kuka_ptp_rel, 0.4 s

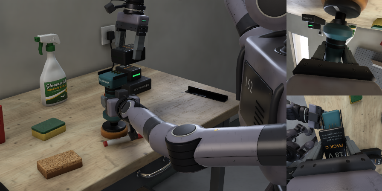R joints -19 136 21 93 -41 74 -30, 447 -353 258, 14 16 -98, 71 -71 -1, 68. L joints 74 -17 -93 53 -142 3 -141, 496 -313 119, 34 -92 -17, 94 35 1, 52. Torso joints 355. Camera 430 874 616, -2 -93 -38, -100 2 0

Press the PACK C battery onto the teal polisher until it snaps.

R: PTP_REL {A1 -11.86, A2 1.72, A3 13.03, A4 -5.19, A5 -4.77, A6 0.45, A7 6.39}
R: GRIP(58.2)
L: PTP_REL {A1 -0.01, A2 -0.03, A3 0.08, A4 0.05, A5 -0.05, A6 0.11, A7 -0.04}
L: GRIP(41.8)
